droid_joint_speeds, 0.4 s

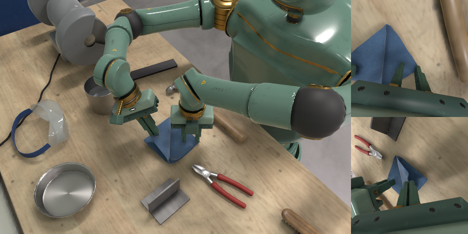R joints 98 34 -75 92 -104 108 -27, 508 -92 53, -23 40 -89, 72 -54 -43, 2. L joints 133 3 -116 102 139 -75 157, 424 -26 19, -1 0 -100, -77 63 1, 26. Torso joints 224. Camera 779 351 747, -39 -50 -78, -78 62 0

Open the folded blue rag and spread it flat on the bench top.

[0.00, 0.00, 0.00, 0.00, 0.00, 0.00, 0.00, 0.98, -0.01, -0.01, -0.01, 0.00, -0.01, 0.01, 0.00, 0.76, 0.000]
